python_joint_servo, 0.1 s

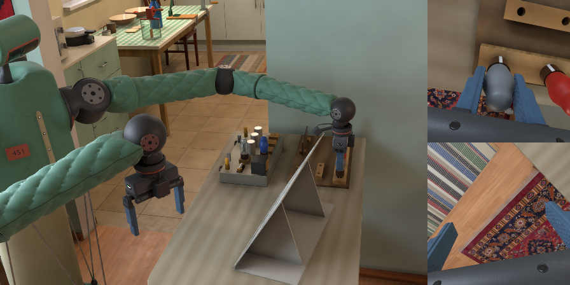R joints 89 17 -70 89 -92 110 -109, 797 68 329, 0 0 -100, 0 100 0, 110. L joints 39 83 -41 76 85 -87 24, 642 900 77, 0 0 -100, -55 84 0, 33. Torso joints 581. Base. Camera 1647 -378 972, -73 53 -44, 62 78 -8
right.servo_j([1.555, 0.301, -1.215, 1.545, -1.603, 1.917, -1.906])
right.gripper.move(0.110)
left.servo_j([0.688, 1.454, -0.714, 1.332, 1.482, -1.521, 0.417])
left.gripper.move(0.033)
torso.move(0.581)
base.move(0.000, 0.000, 0.000)

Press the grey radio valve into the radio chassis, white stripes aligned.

right.servo_j([1.555, 0.302, -1.214, 1.546, -1.602, 1.917, -1.906])
left.servo_j([0.716, 1.461, -0.695, 1.340, 1.479, -1.569, 0.418])
left.gripper.move(0.023)
